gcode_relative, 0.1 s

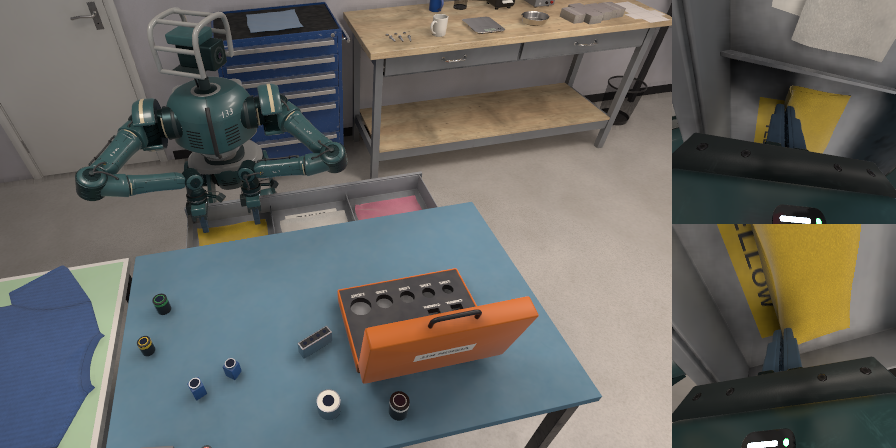R 278 -91 728, 13 0 -99, 99 -1 13, 2. L 280 97 729, 13 0 -99, 99 -1 13, 2. Base. Camera 1543 155 1857, -71 14 -69, 21 98 -3

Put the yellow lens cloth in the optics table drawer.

T1 G91 G1 X-0.6 Y0.5 Z-0.9 A0.0 B-0.5 C0.0 S0.5
T2 G91 G1 X-1.2 Y0.9 Z-1.5 A0.0 B0.0 C0.0 S0.5
